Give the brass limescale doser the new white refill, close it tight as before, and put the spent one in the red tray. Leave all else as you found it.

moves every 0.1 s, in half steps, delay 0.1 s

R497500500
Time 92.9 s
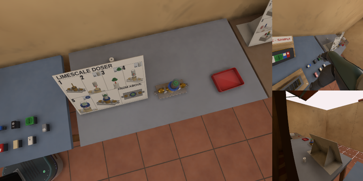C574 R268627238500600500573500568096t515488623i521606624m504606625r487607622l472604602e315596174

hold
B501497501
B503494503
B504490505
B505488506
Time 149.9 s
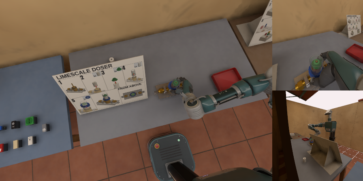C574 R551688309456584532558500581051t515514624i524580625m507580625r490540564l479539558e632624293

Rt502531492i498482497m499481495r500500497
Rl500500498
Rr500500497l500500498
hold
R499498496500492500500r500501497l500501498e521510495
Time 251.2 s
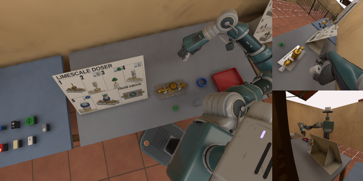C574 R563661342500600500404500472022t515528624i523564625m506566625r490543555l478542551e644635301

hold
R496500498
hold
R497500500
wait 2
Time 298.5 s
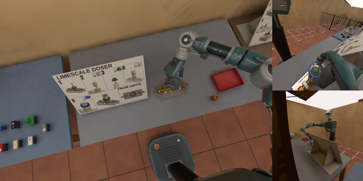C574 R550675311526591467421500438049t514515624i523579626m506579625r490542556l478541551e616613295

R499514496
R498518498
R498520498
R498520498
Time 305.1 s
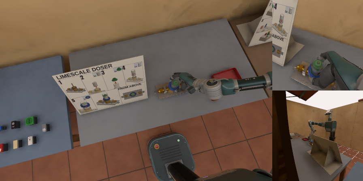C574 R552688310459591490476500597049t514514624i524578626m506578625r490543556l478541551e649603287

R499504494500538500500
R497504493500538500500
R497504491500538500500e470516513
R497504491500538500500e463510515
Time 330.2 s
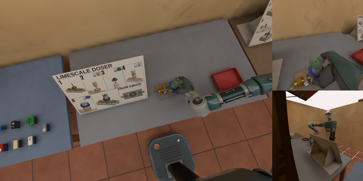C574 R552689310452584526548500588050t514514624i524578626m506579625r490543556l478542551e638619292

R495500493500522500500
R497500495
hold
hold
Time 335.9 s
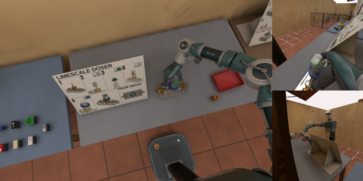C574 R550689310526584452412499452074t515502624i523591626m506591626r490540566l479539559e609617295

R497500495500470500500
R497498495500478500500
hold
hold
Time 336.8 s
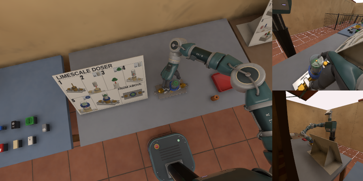C574 R550689311536584459425500433071t515504624i523591626m506589626r490540566l479539559e600621293

Ri501497500
Rt500502500i500501500m500499500
Rt500507500i500499500m500496499r500500498l500501499
Rt500503500i500496500m500496500r501500500l501500500
Rt500507500i500490500m500492500r500500501l500500501
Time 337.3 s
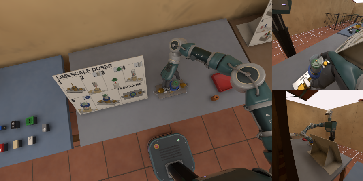C574 R550689311536584459425500433061t515510625i523588626m506585625r490540565l478539559e600621293

Rt500511500i500490500m500488500r500500501
Rt500499500i500489500m500488500
Rt500505499i500498499m500497499
Rt501519497i499494498m500493497r500500497l501501498
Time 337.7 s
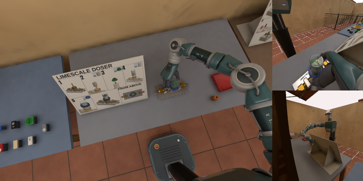C574 R550689310536584459425500433053t515512625i524579626m506579626r490540566l478539560e600621293

Rt502532494i499489498m500489496
Rt503533493i499486498m500486496r500500497l501500497
Rt503533492i499483497m500483495r500500497l501500498
R499498496500508500500m500482495r500500497l500500498
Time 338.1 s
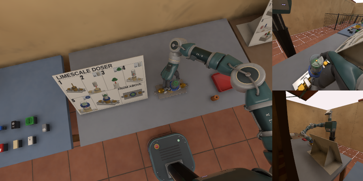C574 R550689311536584459425500433050t515514624i524580625m506579625r490540563l479540558e600621293

R501498496500516500500r500500497l500500498
R502498498500528500500r500500497l500500498
R502498498500534500500e556504505
R502498498500538500500r500501497l500501498
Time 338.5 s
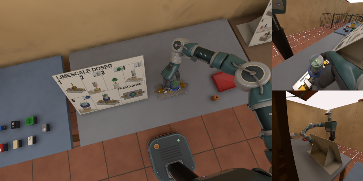C574 R550689311532584455419500442050t515514624i525579625m506579625r490540560l479540555e605620294

R502498498500538500500
R502498498500540500500
R502498498500540502500r499501499l500501498
R502498498500538502500
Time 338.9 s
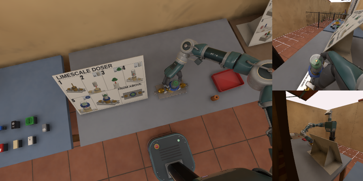C574 R551689311519584448406500466050t515514624i525579625m506579625r490541557l479541553e618619295

R502498498500538500500
R502498498500538500500i497484498r500502499
R503498496500538500500
R503498496500538500500
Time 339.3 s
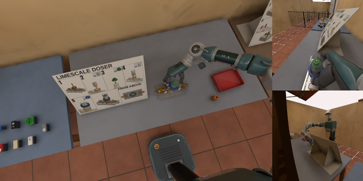C574 R551689311504584445400500494050t515514624i524579625m506579625r490542556l478542551e630616293

R503500496502540500500
R503500496502540500500
R505500497500538500500
R503500496500538500500
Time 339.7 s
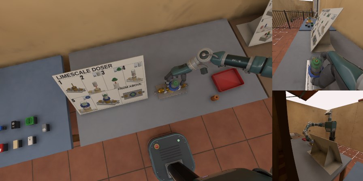C574 R551689311486584447403500525050t515514624i524579626m506579625r490543556l478542551e642612290

R503500496500538500500
R503498494500538500500
R501500494500538500500e520468489
R501500494500538500500
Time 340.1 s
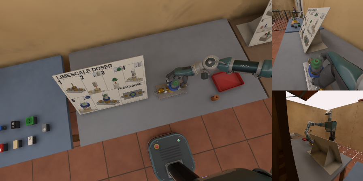C574 R551689310472584453414500551050t515514624i524579626m506579625r490543556l478542551e648607288

R501500494500538500500
R499500494500538500500
R499500494500538500500
R499498494500538500500
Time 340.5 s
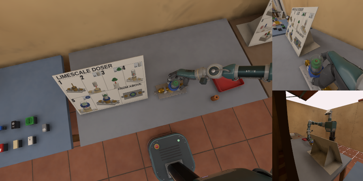C574 R551689310460583462431500573050t515514624i523579626m506579625r490543556l478542551e648599286

R499498494500538500500e484472500
R499500494500538498500e488482500
R499500494500536498500t505533492
R499500494500536498500e498504502
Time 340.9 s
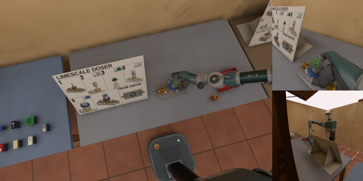C574 R552689310451584475454500589050t514514624i523579626m506579625r490543556l478542551e645594286

R497500493500538500500
R497500493500538500500e503522505
R497500493500538500500e501530506
R497500493500538500500e503538507
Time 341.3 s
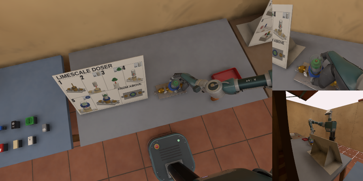C574 R552689310446584489480500598050t515514624i523579626m506579625r490543556l478542551e645598287

R497500493500538500500e499540508
R495500493500538500500e490542511
R495500493500538500500e490548511
R497500493500538500500e486548510
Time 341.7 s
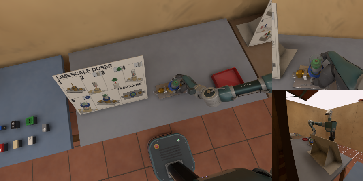C574 R552689310445584502505500600050t515514624i523579626m506579625r490543556l478542551e645604289

R497498493500538500500e480550509
R495498493500538500500e478550511
R495498493500538500500e476554508
R495498493500538500500e472552508
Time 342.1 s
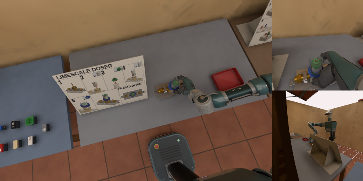C574 R552689309449584519535500594050t515514624i523579626m506579625r490543556l478542551e639617291

R495498493500536500500e467552505
R495498495500530500500e477546503
R495498495500522500500
hold
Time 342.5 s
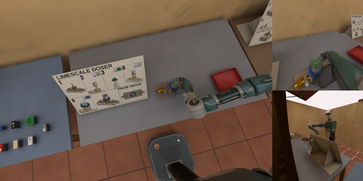C574 R552689309455584530555500584050t515514624i523579626m506579625r490543556l478542551e635624292

hold
Rt503531493i499484497m499484496
Rt501515498i499492499m500492499
Rt500499500i499500500m501500500
Ri500501500m501501500
Rt501499500i500501500m500501500
Rt501498500i500501500m500501500
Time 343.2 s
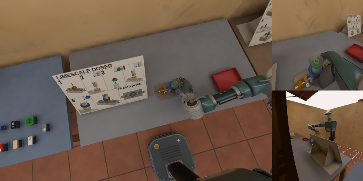C574 R551689309456584532559500581054t515512624i524581626m506581626r490543556l478542551e633626292

Rt500497500i500503500m500502500
Rt500492500i500509500m500509500r500499502l500499501
Rt500491500i500510500m500513500r500498506l501498505
Rt500494500i500505500m500507500r500499504l500499504
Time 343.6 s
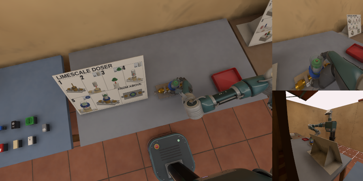C574 R551689309456584532558500581066t515507625i524588626m506588626r490542557l478541552e633626292

Rm500500499r500497504l500499503
R500500498500496500500r500498504l500500502
R500500498500488500500e525506494
R500500500500478500500l501500502e542512488
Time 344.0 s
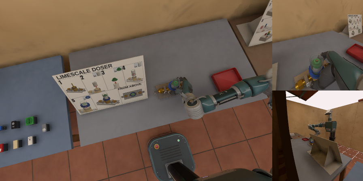C574 R551689309455584530555500583074t515502624i524591626m506591625r490539564l478540556e635626292

R500500500500468500500r500500502
R502498502502464500500r500501502l500500502
R500496502502462500500l500500502
R500498500500462500500
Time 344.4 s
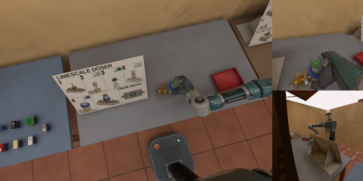C574 R552689310450584520537500593074t515502624i524591626m506591625r490540566l478540558e642626289

R500498500500462502500
R500498502500460502500
R500500502500460500500e539474484
R500500502500462500500
